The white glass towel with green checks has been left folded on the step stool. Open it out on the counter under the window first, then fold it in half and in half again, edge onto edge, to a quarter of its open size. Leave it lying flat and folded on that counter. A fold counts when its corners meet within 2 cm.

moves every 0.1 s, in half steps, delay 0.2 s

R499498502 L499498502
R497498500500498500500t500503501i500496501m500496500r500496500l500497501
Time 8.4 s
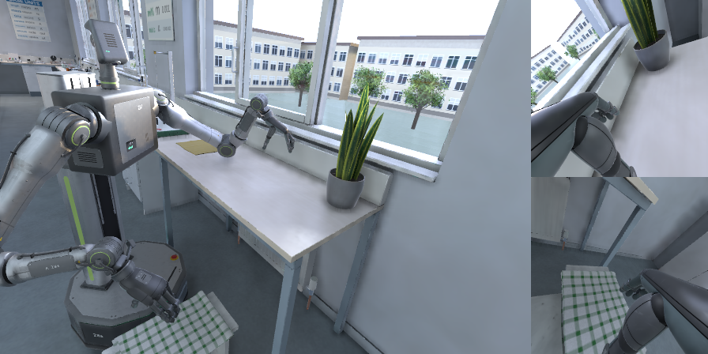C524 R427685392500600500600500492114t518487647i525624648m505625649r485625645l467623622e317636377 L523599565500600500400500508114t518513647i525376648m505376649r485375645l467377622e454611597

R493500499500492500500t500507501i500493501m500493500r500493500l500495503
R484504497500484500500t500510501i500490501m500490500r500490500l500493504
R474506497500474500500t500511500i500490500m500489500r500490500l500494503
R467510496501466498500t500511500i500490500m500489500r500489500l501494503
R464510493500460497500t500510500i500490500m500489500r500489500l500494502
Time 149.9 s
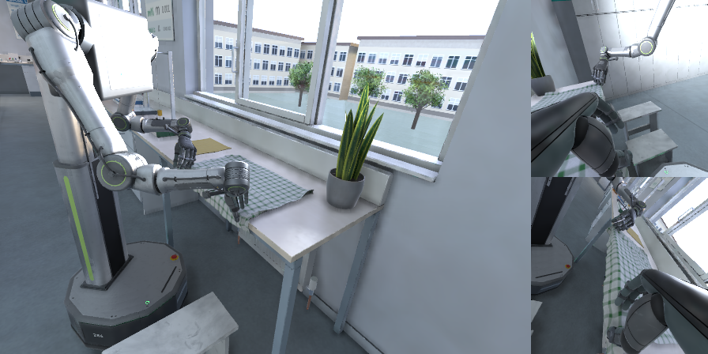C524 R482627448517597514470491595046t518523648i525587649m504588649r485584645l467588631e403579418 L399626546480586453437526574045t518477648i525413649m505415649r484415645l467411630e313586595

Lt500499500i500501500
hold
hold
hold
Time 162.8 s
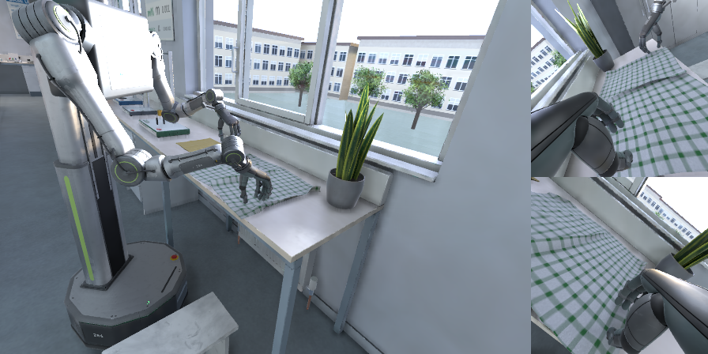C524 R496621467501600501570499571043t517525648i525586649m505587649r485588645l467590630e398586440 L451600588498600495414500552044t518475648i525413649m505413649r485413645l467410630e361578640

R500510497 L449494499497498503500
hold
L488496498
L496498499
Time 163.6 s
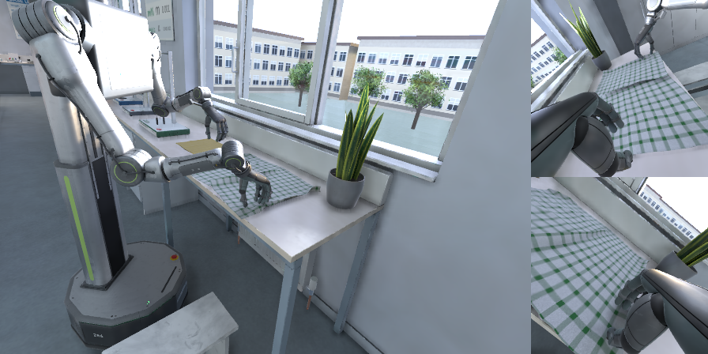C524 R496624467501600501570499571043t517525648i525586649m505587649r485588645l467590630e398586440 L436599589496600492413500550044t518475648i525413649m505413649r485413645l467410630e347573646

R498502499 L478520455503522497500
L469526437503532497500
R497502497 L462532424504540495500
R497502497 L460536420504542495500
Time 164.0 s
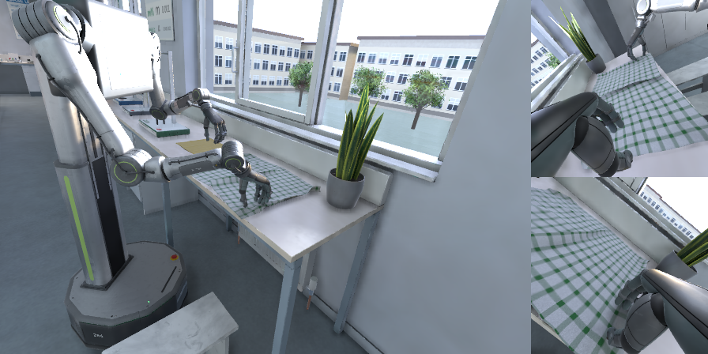C524 R496624467501600501570499571043t517525648i525586649m505587649r485588645l467590630e398586440 L434602584496600494418500557044t518475648i525413649m505413649r485413645l467410630e346576641

L460538417504544495500
R498502499 L459538419504544495500
L460538420502544494500
R497502500 L462542427501540496500
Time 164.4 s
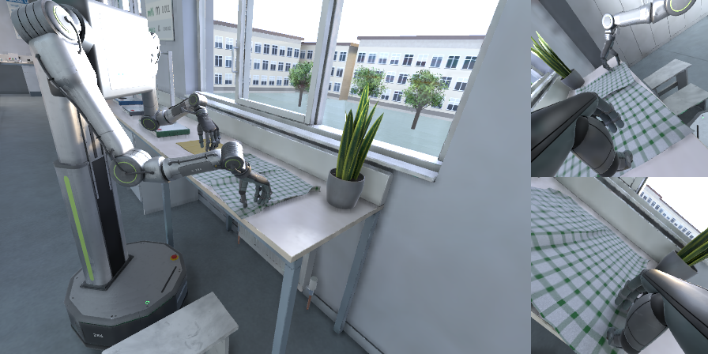C524 R496625467501600501570499571043t517525648i525586649m505587649r485588645l467590630e398586440 L427608570498600497435501576044t518475648i525413649m505413649r485413645l467410630e342588619

R497502500 L471548444503530497500
L478554461501520498500
L488556480500512500500
R499502502 L494552492
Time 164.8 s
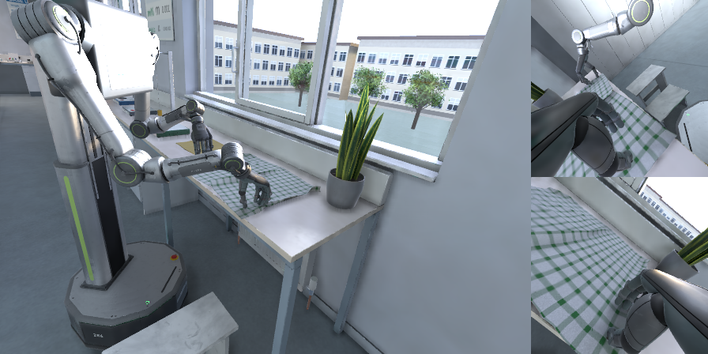C524 R496626467501600501570499571043t517525648i525586649m505587649r485588645l467590630e398586441 L422617558500600499454501589044t518475648i525413649m505413649r485413645l467410630e337594595

L498540499
R499502502 L499526502
R498500499
L497504500
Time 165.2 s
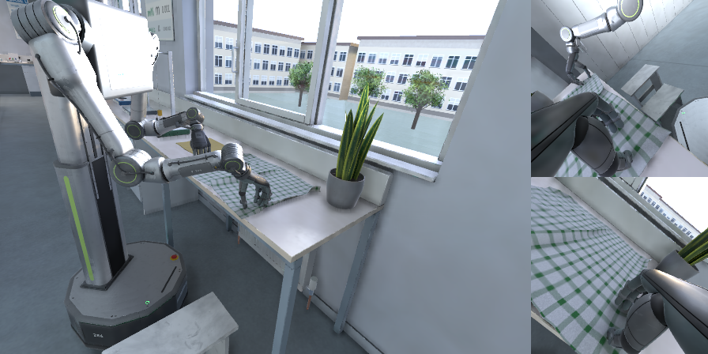C524 R496626467501600501570499571043t517525648i525586649m505587649r485588645l467590630e398586441 L421625557500600498458501591044t518475648i525413649m505413649r485413645l467410630e334594588

hold
hold
hold
R497502500 L498502499
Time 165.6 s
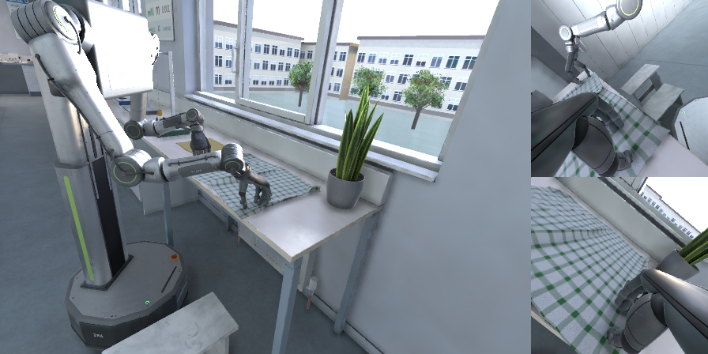C524 R496626467501600501570499571043t517525648i525586649m505587649r485588645l467590630e398586441 L421626557500600498457501590044t518475648i525413649m505413649r485413645l467410630e333594588

R497504500 L498504499
R497504500
hold
hold
hold
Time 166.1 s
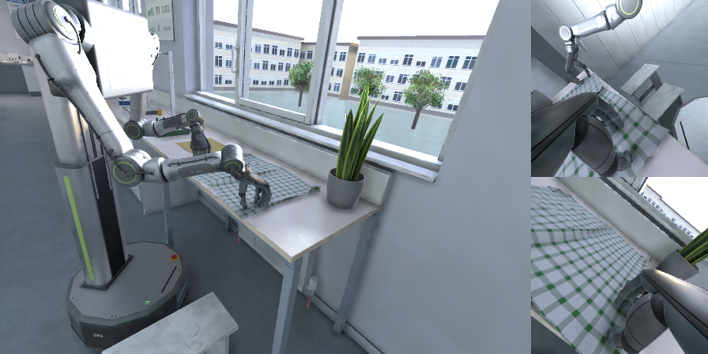C524 R496627467501600501570499571043t517525648i525586649m505587649r485588645l467590630e397586441 L421627557500600498457501590044t518475648i525413649m505413649r485413645l467410630e333594588

R498502499 L499500502
R498504499
R498504499
L498500499
hold
Rt501499501
hold
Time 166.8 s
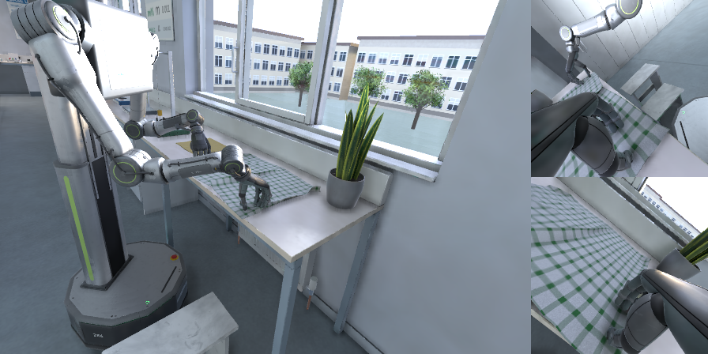C524 R496628467501600501570499571043t517525648i525586649m505587649r485588645l467590630e397586441 L421627557500600498457501590044t518475648i525413649m505413649r485413645l467410630e333594588

hold
L497500500
R497502500 L497502500
hold
hold
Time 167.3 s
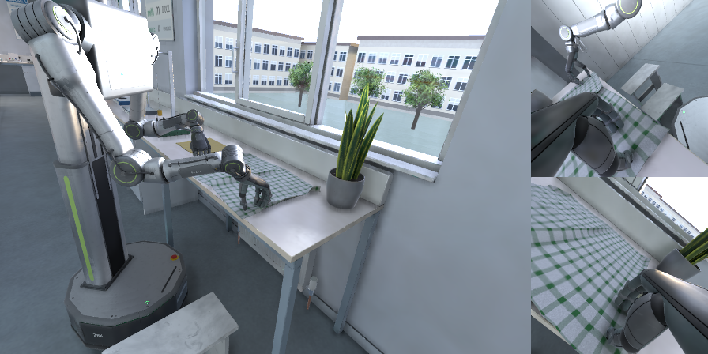C524 R496628467501600501570499571043t518525648i525586649m505587649r485588645l467590630e398586441 L421628557500600498457501590044t518475648i525413649m505413649r485413645l467410630e333594588

Rt501498500 Lt500501501
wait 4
R500502500 L499502504
R506502499 L498502509
R513502500 L497502519t500502500
R518502500t500499500 L497500526
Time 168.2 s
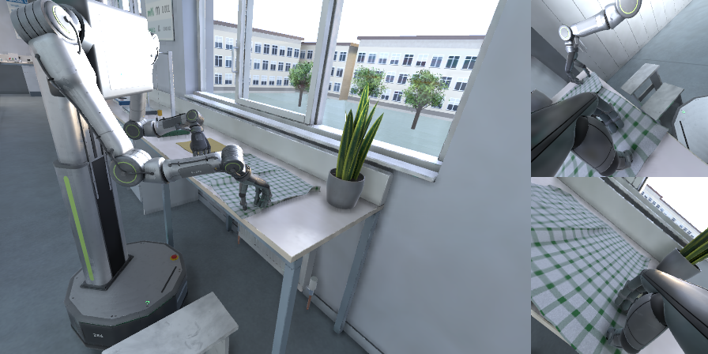C524 R496628467501600501570499571044t518525648i525586649m505587649r485588645l467590630e398586441 L421628557500600499457501590044t518474648i525413649m505413649r485413645l467410630e333594588

R524502499t499500500 L497502534
R527500499t498501500 L496500536
R528500500t498502500 L496500536t500502500
R527502499 L496500533
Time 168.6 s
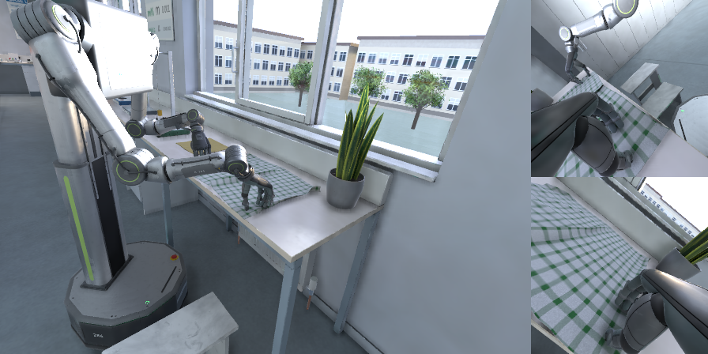C524 R499628467501600501570499571046t519522648i525586649m505587649r485588645l467590630e401585440 L421628561500600499457501590044t518475648i525413649m505413649r485413645l467410630e333593594

R520502498t499502500 L497500526
R513502497t499502500 L496502517
Rt499503500 L498500509
R501502498
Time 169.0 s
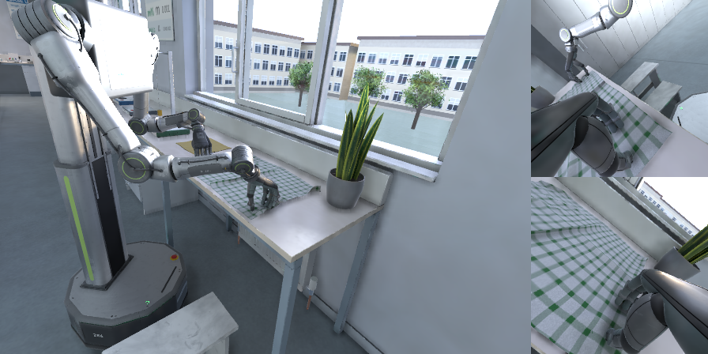C524 R504628467500600501570499571045t518523648i525586649m505587649r485588645l467590630e405582440 L420628567500600499457501590045t518476648i525413649m505413649r485413645l467410630e332591603

Rt499502499
hold
hold
Rt499501500
hold
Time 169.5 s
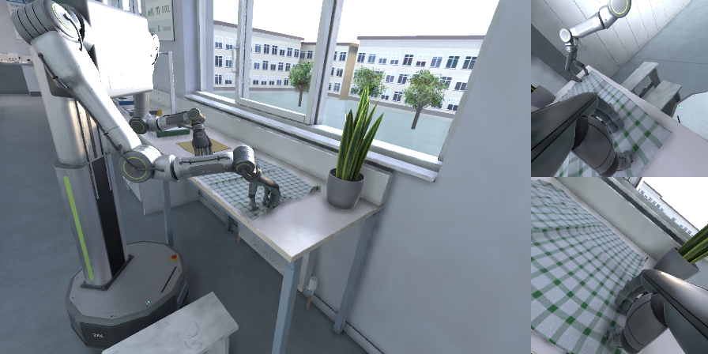C524 R505628467501600501570499571043t518525647i525586649m505587649r485588645l467590630e406582440 L420628568500600499457501590045t518475648i525413649m505413649r485413645l467410630e332591605

hold
R498496499 L497496500
R498490499 L497488500
R498480499t500500501 L497472500
R499468502t501499500 L500454500t500499500
R505462507t501499500 L507444511501494498500
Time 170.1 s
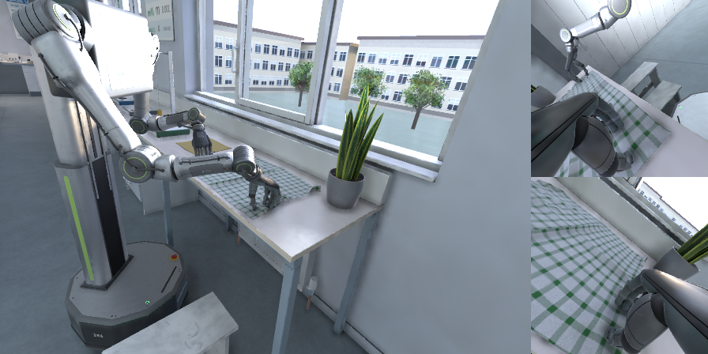C524 R505627467501600501570499571043t517526648i525586649m505587649r485588645l467590630e406582440 L420627568500600499457501590046t518476648i525413649m505413649r485413645l467410630e332591606

R513460513500502500500 L516442524500488500500
R525466523500504500500 L530448548500478500500
R537470534500506500500 L543454570500470500500
R550480547500506500500 L555460587502464501500
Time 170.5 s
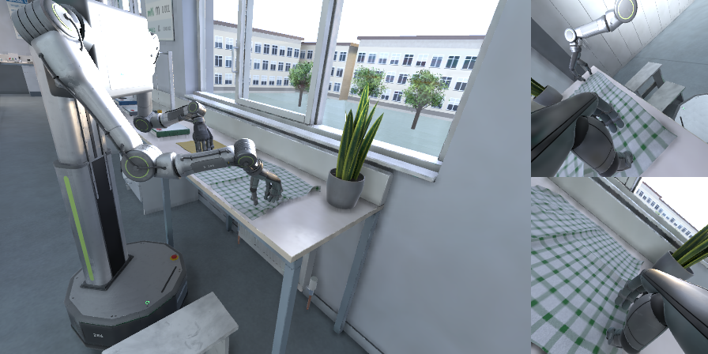C524 R507621469501600501571499571044t518525648i525586649m505587649r485588645l467590630e407581440 L422617570500600499453501588045t518476648i525413649m505413649r485413645l467410630e335590612

R560484556500508500500 L560462594502460501500
R567490564500510500500 L563468597501458498500
R571494565498512499500 L561474595501460498500
R571494565500512497500 L560484594501462498500
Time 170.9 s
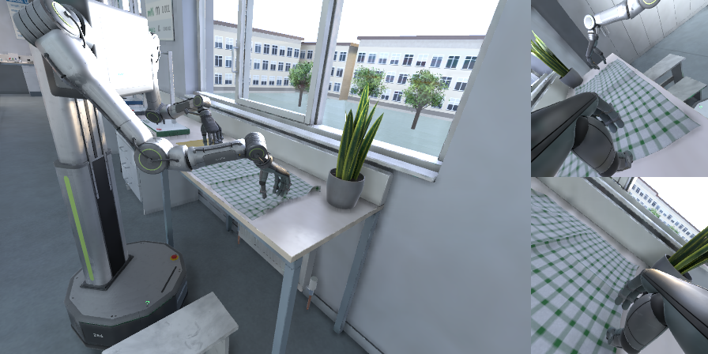C524 R516618477500600501574499568044t518525648i525586649m505587649r485588645l467590630e415576445 L431610586499600499435500576045t518476648i525413649m505413649r485413645l467410630e341580635

R571494565500510497500 L559494591501466498500
R568496562500510497500 L561506590501470498500
R562500557500510497500 L562514588501472498500
R552506546 L563518587501474498500
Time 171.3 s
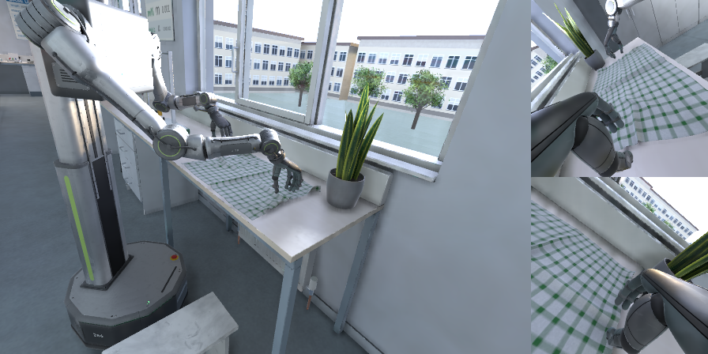C524 R529617489500600500578500563044t518525648i525586649m505587649r485588645l467590630e426566453 L442608603499600499420500559045t518476648i525413649m505413649r485413645l467410630e346567653

R542512537503506497500 L562520585501474498500
R529518524 L559518583503474500500
R515522513501504498500 L554518579504474498500
R505520504 L544514566503480497500
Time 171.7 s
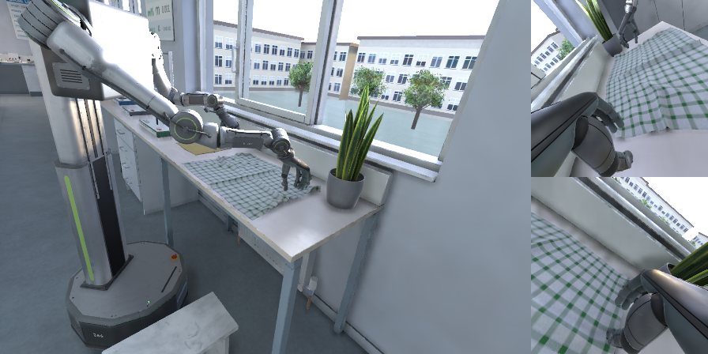C524 R539619498500600501581499559044t518525648i525586649m505587649r485588645l467590630e437553460 L454611619499600499411500546045t518476648i525413649m505413649r485413645l467410630e351560660

R497516500 L531512547501486498500
R496508499 L517506527501492498500
L507502511
hold
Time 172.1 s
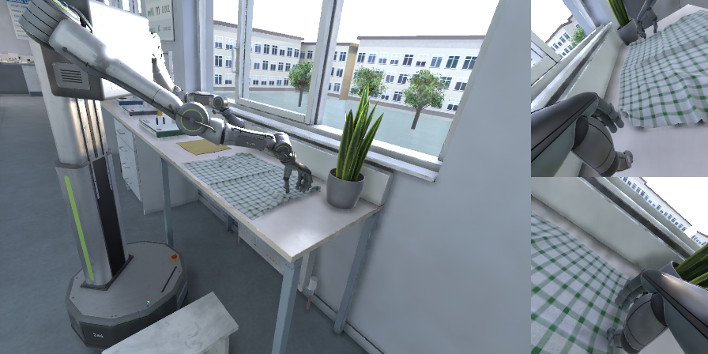C524 R541623499501600501581499558044t518525648i525586649m505587649r485588645l467590630e441547462 L462614630499600499406500535045t518476648i525413649m505413649r485413645l467410630e356557662

hold
hold
hold
R493496496
R491496495
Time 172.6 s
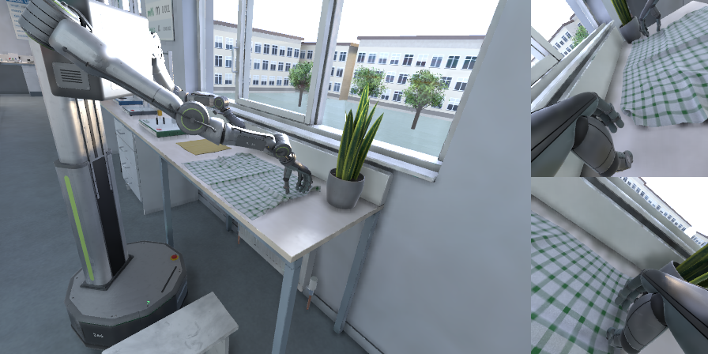C524 R541623499501600501581499558044t518525648i525586649m505587649r485588645l467590630e442546462 L462614631500600500406500534045t518476648i525413649m505413649r485413645l467410630e356558662

hold
hold
hold
R493494496 L503498490500496500500m500501500r500501500
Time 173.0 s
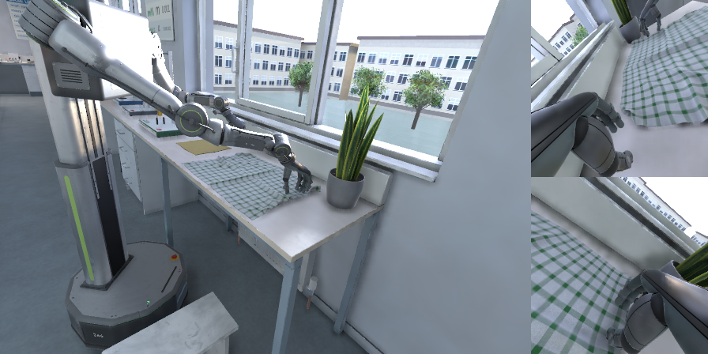C524 R540623499501600501581499558044t518525648i525586649m505587649r485588645l467590630e441547461 L462614631500600500406500534045t518476648i525413649m505413649r485413645l467410630e356558662

R491494495 L509500479500494500500t500499500r500502500l500502500
R488496493 L521500460500488500500t500492499i500503500m500502500
R486498491 L529502443500484500500t500499500i500501500l500501500
R485498487 L538504430501482498500t500496500i500502500m500502500l500501500
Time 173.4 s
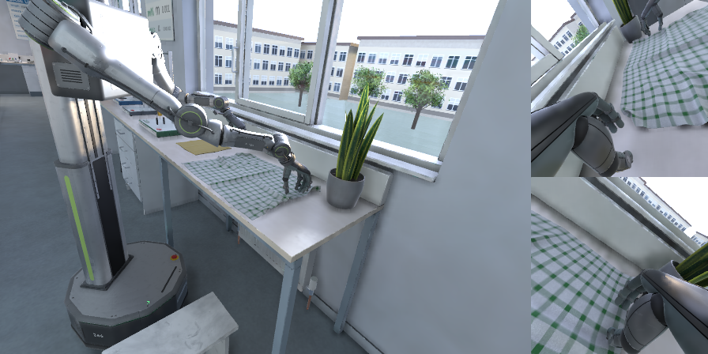C524 R540623499501600501581499558044t518525648i525586649m505587649r485588645l467590630e440549461 L463614630500600500405500532044t518475648i525413649m505414649r485414645l467411630e357559661

R483498486 L540510424501480498500t500502500m500501500
R483498486 L540516424501480498500t500501500
R483500489 L536522429500480500500
R486502491 L529528441501482498500
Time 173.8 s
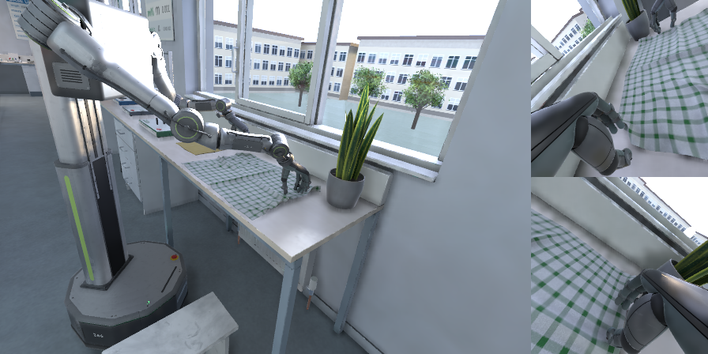C524 R538623497501600501581499558044t518525648i525586649m505587649r485588645l467590630e437553460 L470616619500600500403500522038t518471648i525415649m505416649r485415645l467412630e363571649

R488504493 L523534454501486498500
R491506495 L516534469500490497500
R493504496 L508532481
R494506498 L501524490501496498500
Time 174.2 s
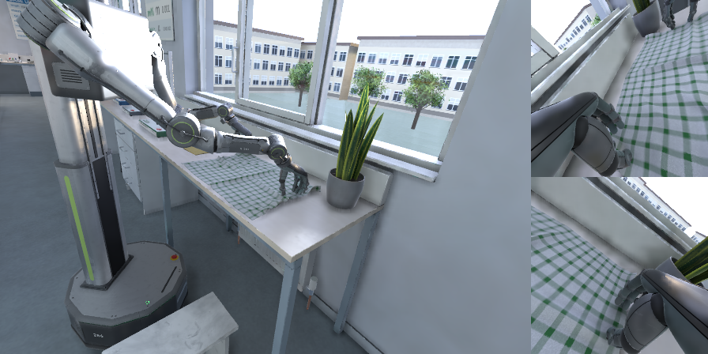C524 R536624495501600501581499558044t518525648i525586649m505587649r485588645l467590630e435556459 L476621608500600500401500511040t518473648i525416649m505416649r485415645l467413630e368583632

R496506499 L498516496
hold
hold
hold
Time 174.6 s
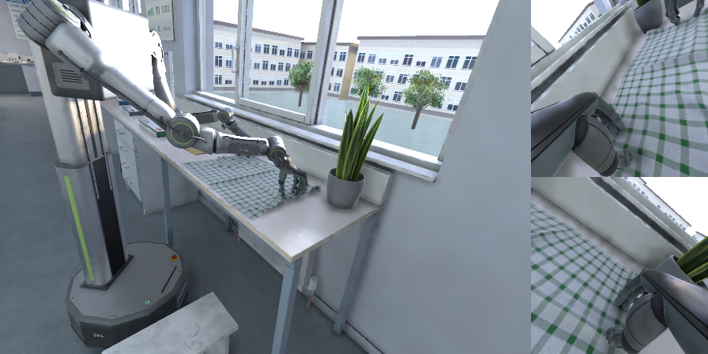C524 R536626495501600501581499558044t518525648i525586649m505587649r485588645l467590630e434557459 L477626606501600500400501508040t518473648i525416649m505416649r485415645l467413630e368586626

hold
hold
hold
L497496497
R498498499
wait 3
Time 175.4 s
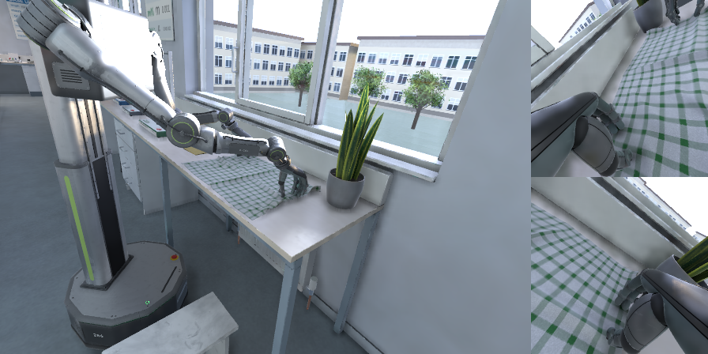C524 R536626495501600501581499558044t518525648i525586649m505587649r485588645l467590630e435556459 L477626606501600500400501508040t518473648i525416649m505416649r485415645l467413630e368586626

R496500499 L498500499
R496502499 L498504499
R496502499
hold
hold
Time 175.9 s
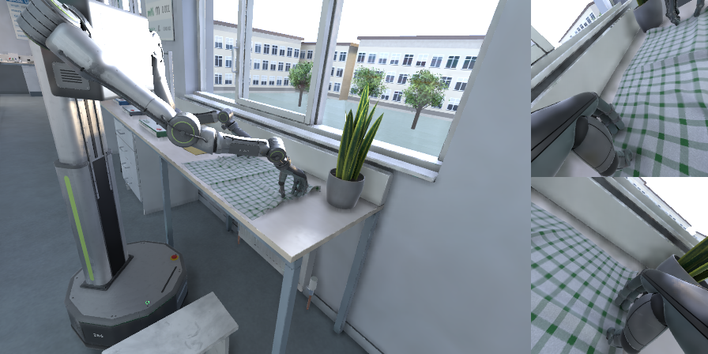C524 R536627495501600501581499558044t518525648i525586649m505587649r485588645l467590630e435556459 L477627606501600500400501508040t518473648i525416649m505416649r485415645l467413630e368586626

L498500499
R497498497
hold
hold
hold
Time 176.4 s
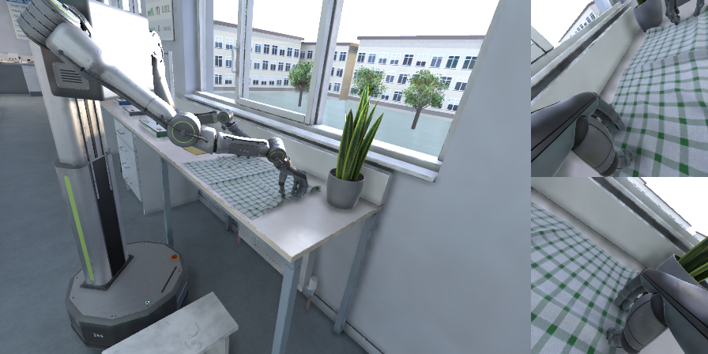C524 R536627495501600501581499558044t518525648i525586649m505587649r485588645l467590630e435556459 L477627606501600500400501508040t518473648i525416649m505416649r485415645l467413630e368586626

hold
R496498499 L497500497
hold
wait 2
R496498499 L498500499
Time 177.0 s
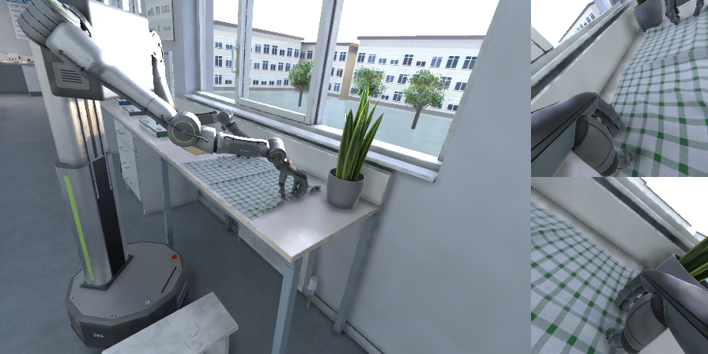C524 R536627495501600501581499558044t518525648i525586649m505587649r485588645l467590630e435555459 L477628606501600500400501508040t518473648i525416649m505416649r485415645l467413630e368586625

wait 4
R497498497 Lm500499500
hold
hold
hold
Lt500499500i500501500m500502500r500502500l500501500
Lt500496500i500504500m500505500r500505500l500505500
Rt500499500
Li500504500m500505500r500505500l500505500
Lt500496500i500504500m500505500r500505500l500506500
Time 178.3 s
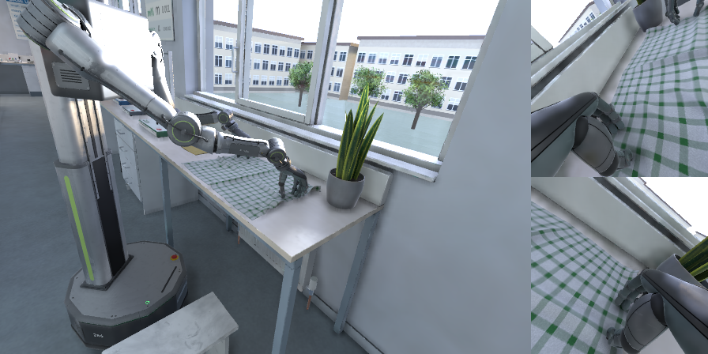C524 R536627495501600501581499558044t518525648i525586649m505587649r485588645l467590630e435555459 L477628606501600500400501508038t518473648i525417649m505417649r485417645l467414630e368586625

Lt500496500i500504500m500505500r500505500
Lt500495500i500505500m500505500r500505500l501506500
Lt500495500i500505500m500505500r500505500l501506500
Lt500495500i500505500m500505500r500505500l500506500
